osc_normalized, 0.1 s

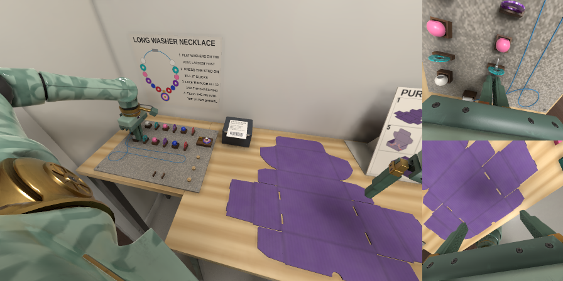R 468 -162 175, 0 0 -100, 0 -100 0, 110. L 350 603 26, -4 8 -100, -91 -42 0, 5. Base. Head 38 42. Camera 148 52 453, 58 46 -67, 62 -79 0

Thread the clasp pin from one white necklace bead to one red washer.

[0.000, 0.000, 0.000, 0.000, 0.000, 0.000, -1.00, 0.000, 0.000, 0.000, 0.000, 0.000, 0.000, 0.99, 0.000, 0.000, 0.000, 0.000, 0.000]
